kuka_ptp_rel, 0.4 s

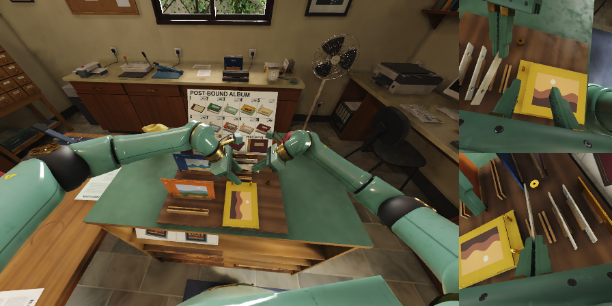R joints 40 39 -41 88 -118 80 -65, 503 -163 75, 13 67 -73, 92 -35 -16, 2. L joints 81 15 -93 84 -98 63 -56, 443 -79 123, -12 -55 -82, -98 20 1, 45. Torso joints 407. Base. Head -7 46. Camera 124 -10 570, 69 -8 -72, -12 -99 0

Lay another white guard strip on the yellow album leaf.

R: PTP_REL {A1 -5.63, A2 1.64, A3 5.53, A4 8.40, A5 0.34, A6 0.17, A7 18.28}
R: GRIP(0.0)
L: PTP_REL {A1 1.59, A2 0.81, A3 -0.65, A4 2.98, A5 -2.20, A6 -1.76, A7 -5.98}
